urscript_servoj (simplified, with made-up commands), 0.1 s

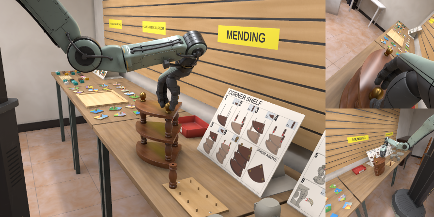R joints 69 28 72 38 -108 -98, 372 -437 250, 0 0 -100, 78 62 0, 33, tips 20 33 148, 30 84 149, 8 85 149, -13 49 78. Torso joints 843. Base. Camera -750 -599 576, 95 16 -29, 16 -99 0
servoj([1.1977, 0.4945, 1.2507, 0.6551, -1.8913, -1.7039])
rq_move(181)
set_thumb([0.020, 0.033, 0.148])
set_index([0.030, 0.084, 0.149])
set_middle([0.008, 0.085, 0.149])
set_ring([-0.013, 0.049, 0.078])
set_torso([0.843])
set_base([0.000, 0.000, 0.0000])

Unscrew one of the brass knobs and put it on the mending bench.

servoj([1.2173, 0.4039, 1.3964, 0.6665, -1.7783, -1.4608])
rq_move(156)
set_thumb([0.020, 0.024, 0.149])
set_index([0.031, 0.088, 0.150])
set_middle([0.008, 0.089, 0.150])
set_ring([-0.013, 0.049, 0.080])
set_base([0.000, 0.000, 0.0004])
